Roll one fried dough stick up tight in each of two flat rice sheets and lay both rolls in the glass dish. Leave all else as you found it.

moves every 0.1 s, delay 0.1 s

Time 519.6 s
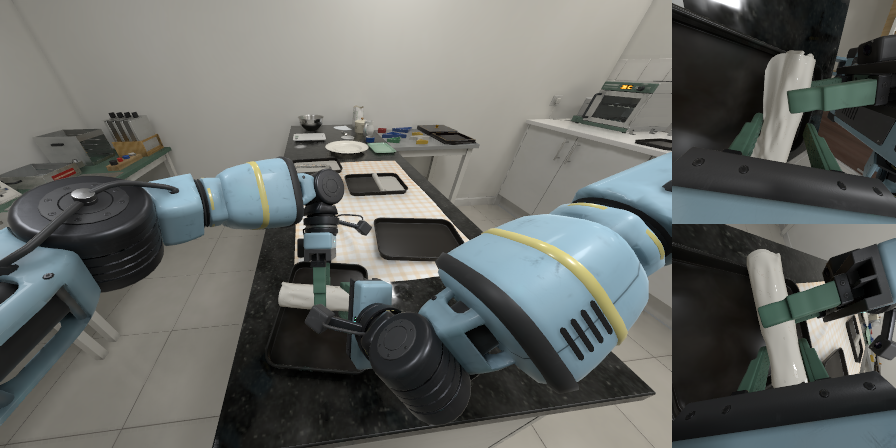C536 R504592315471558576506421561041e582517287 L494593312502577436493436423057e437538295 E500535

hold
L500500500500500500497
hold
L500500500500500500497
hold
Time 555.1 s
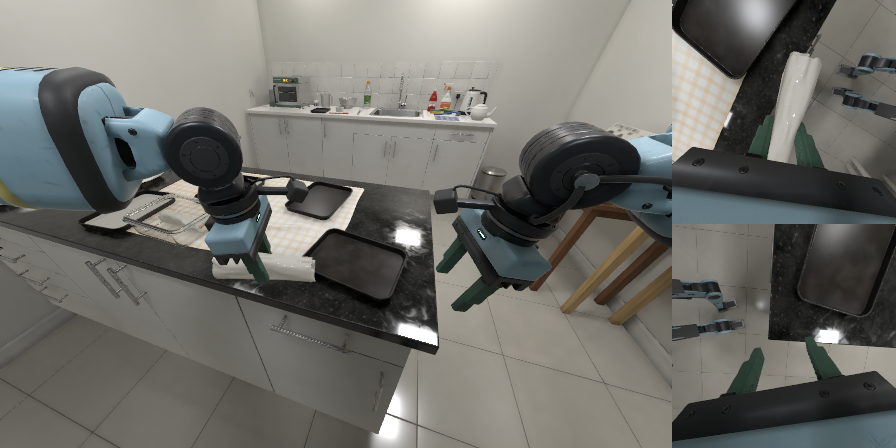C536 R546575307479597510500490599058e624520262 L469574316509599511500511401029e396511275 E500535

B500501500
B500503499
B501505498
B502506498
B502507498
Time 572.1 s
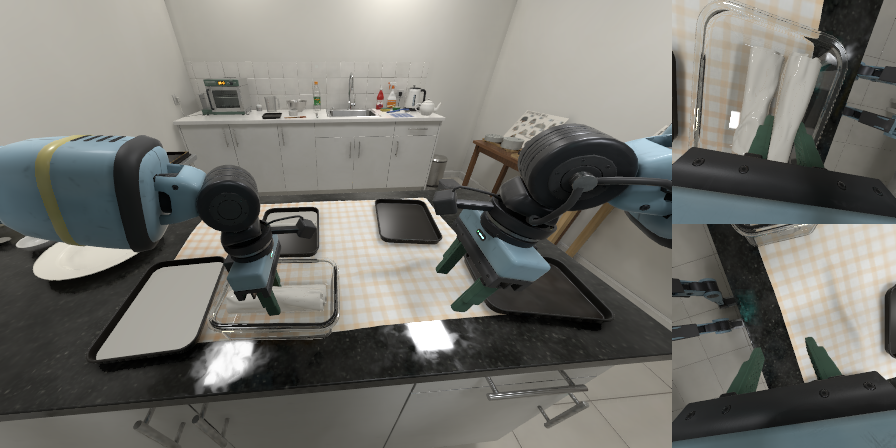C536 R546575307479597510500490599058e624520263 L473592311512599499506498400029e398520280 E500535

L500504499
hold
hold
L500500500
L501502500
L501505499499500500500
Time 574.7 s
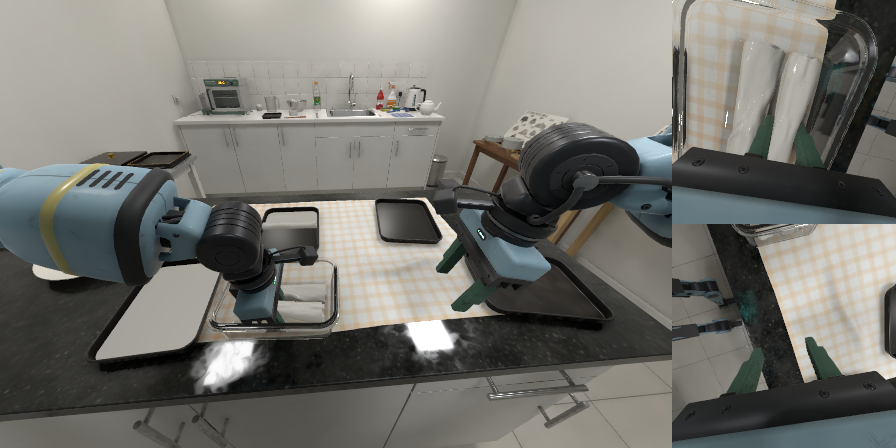C536 R546575307479597510500490599058e623520263 L473601311512598513505513401029e397521281 E500535

hold
L500501500500500500511
L499501500
L499501500501500500500
hold
hold
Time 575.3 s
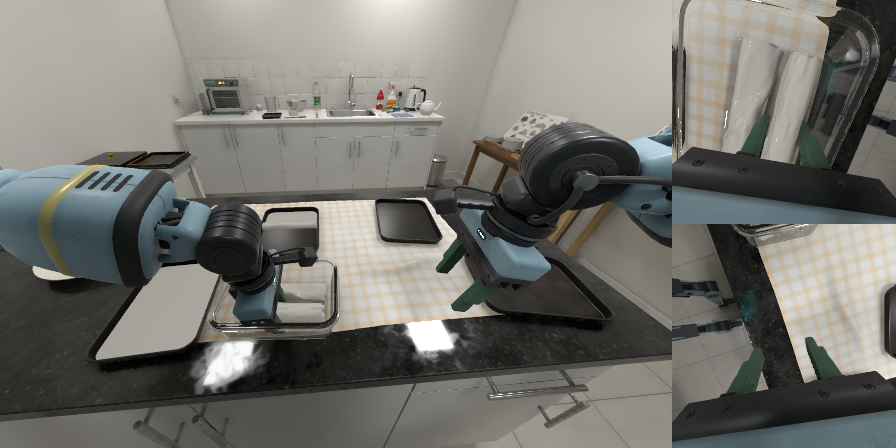C536 R546575307479597510500490599058e624520263 L473601311512598514505514401040e397522280 E500535

L500499500
L500498501
L500496501
L499493500
L498492500
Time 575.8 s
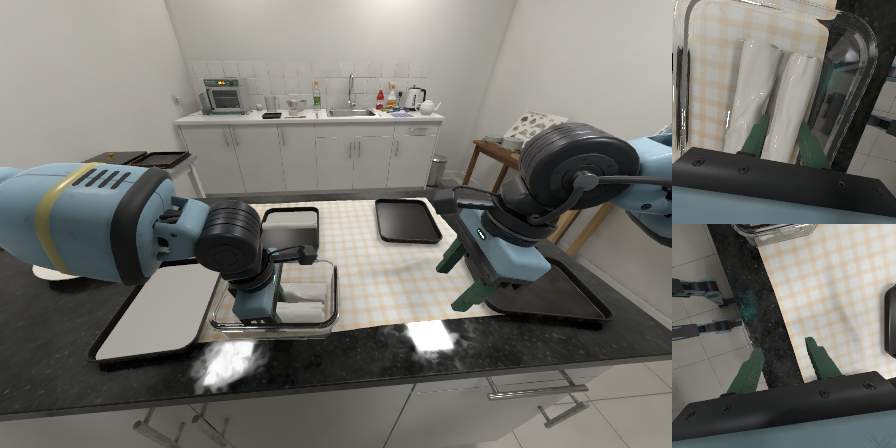C536 R546575307479597510500490599058e624520262 L473600311512598514505514401040e397521280 E500535

L499492499
L500490499
L500489499
L499488499
L498486499
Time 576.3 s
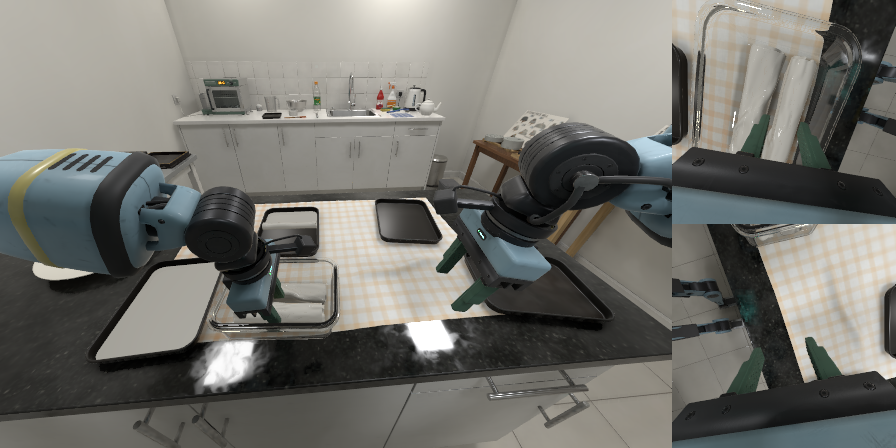C536 R546575307479597510500490599058e623520263 L472595311512598514506514401040e396519279 E500535

L498484499
L498483500e499490494
L497483501
L497482501
L498484502
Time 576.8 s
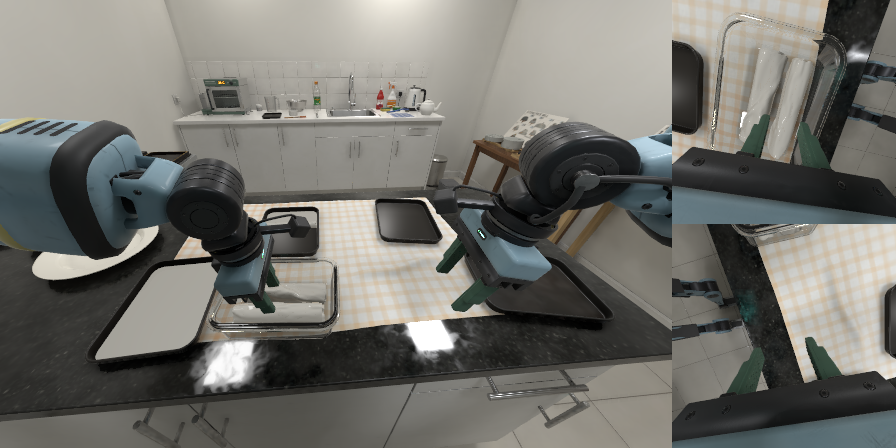C536 R546575307479597510500490599058e623520262 L471585311512598514505514401040e394515276 E500535

L498486502
L499491502
hold
L500500500
hold
L500500500500500500540
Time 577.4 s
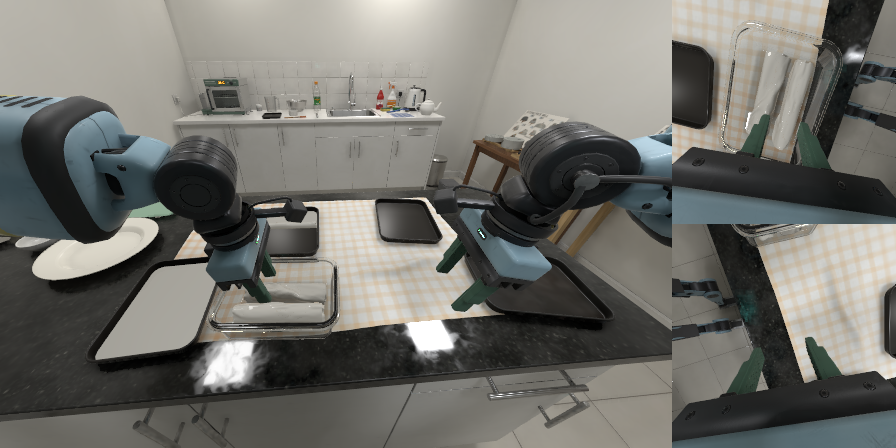C536 R546575307479597510500490599058e624520262 L470580311512598514505514401040e394513274 E500535

L498496499
L496490498
L492484498
L488481497
L484480496499500500500e486503491
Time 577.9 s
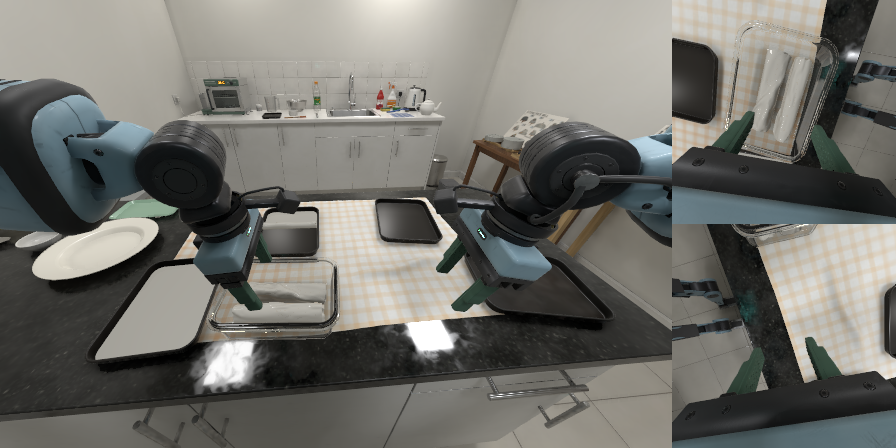C536 R546575307479597510500490599058e623520262 L468575311512598514506514401080e392513272 E500535

L481480496
L479481496498500500500
L478483494497500501500e484508490
L477485493
L477488493498500500500
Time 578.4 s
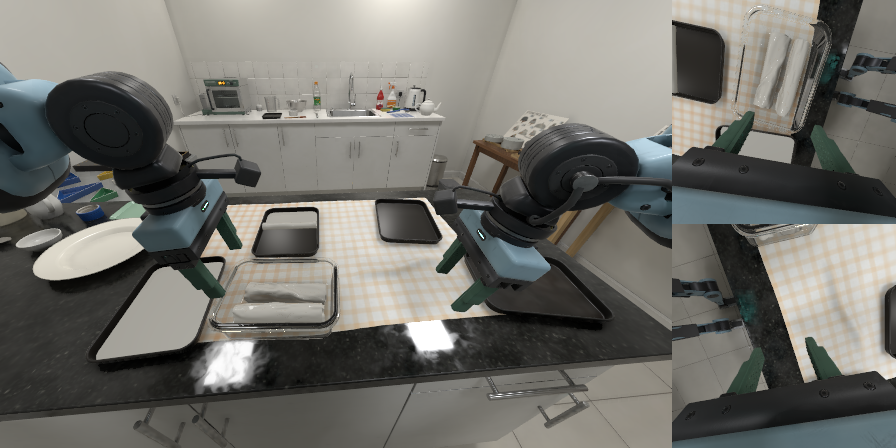C536 R546575307479597510500490599058e623520263 L457565308512599511505511401080e383515266 E500535

L480490494
L483493495498500500500
L488496496
L495498498
hold
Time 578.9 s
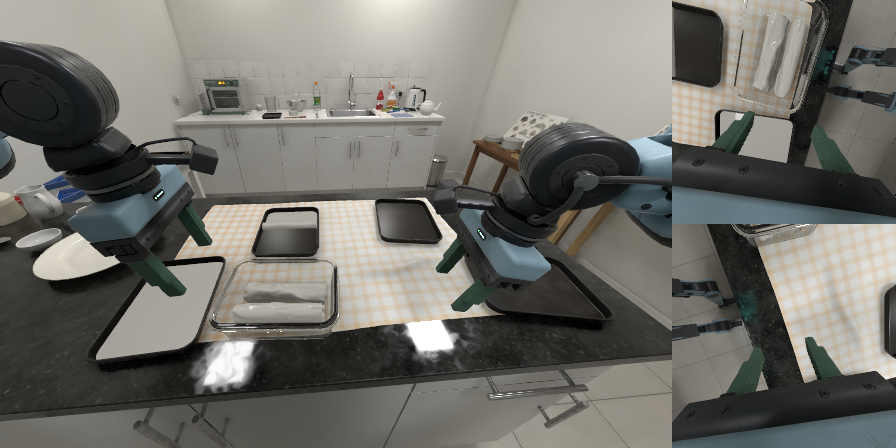C536 R546575307479597510500490599058e624520263 L448561305512599509505508400080e377517260 E500535

L500500500
hold
hold
hold
hold
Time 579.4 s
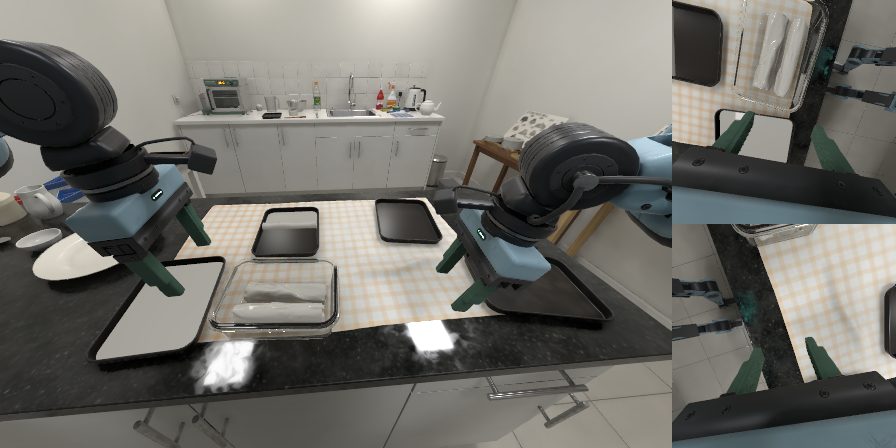C536 R546575307479597510500490599058e624520262 L448561305512599509505508400080e376517260 E500535

hold
hold
hold
hold
hold
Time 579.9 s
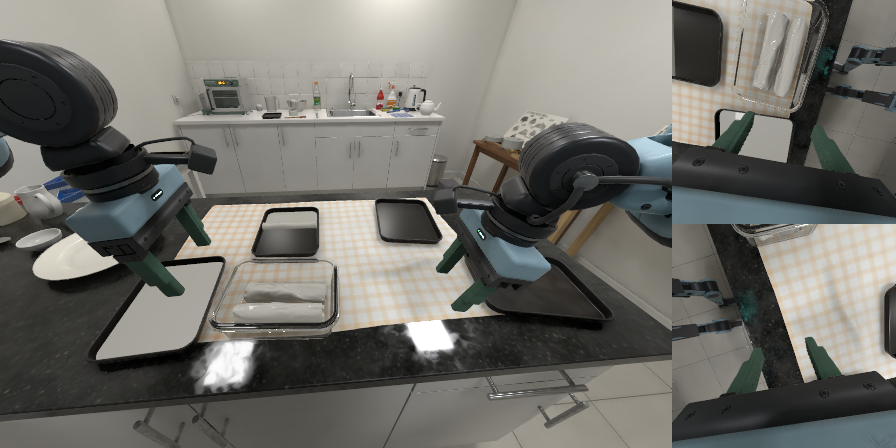C536 R546575307479597510500490599058e624520263 L448561305512599509505508400080e376517260 E500535

done
